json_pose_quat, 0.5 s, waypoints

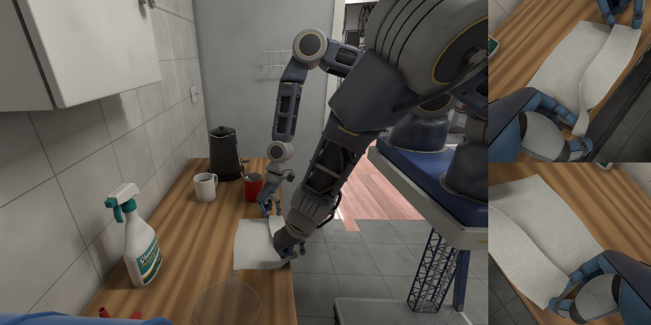R 639 -61 27, -38 15 -91, 91 21 -35, 8, tips 13 25 104, 13 53 106, 5 37 62, -8 33 55. L 591 125 47, -38 -15 -91, -91 21 35, 14, tips 13 -21 104, 13 -58 105, 5 -36 62, -8 -34 55. Camera 661 604 531, 9 -90 -42, -100 -8 -5
{"right": {"position": [0.639, -0.061, 0.027], "rotation": [0.200, -0.624, -0.752, 0.065], "gripper": 0.008, "thumb": [0.013, 0.025, 0.104], "index": [0.013, 0.053, 0.106], "middle": [0.005, 0.037, 0.062], "ring": [-0.008, 0.033, 0.055]}, "left": {"position": [0.591, 0.125, 0.047], "rotation": [0.199, 0.626, -0.751, -0.066], "gripper": 0.014, "thumb": [0.013, -0.021, 0.104], "index": [0.013, -0.058, 0.105], "middle": [0.005, -0.036, 0.062], "ring": [-0.008, -0.034, 0.055]}}

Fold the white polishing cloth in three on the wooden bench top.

{"right": {"thumb": [0.013, 0.025, 0.105], "middle": [0.005, 0.037, 0.063]}, "left": {"position": [0.591, 0.118, 0.047], "gripper": 0.010, "thumb": [0.013, -0.025, 0.104], "index": [0.013, -0.055, 0.105]}}
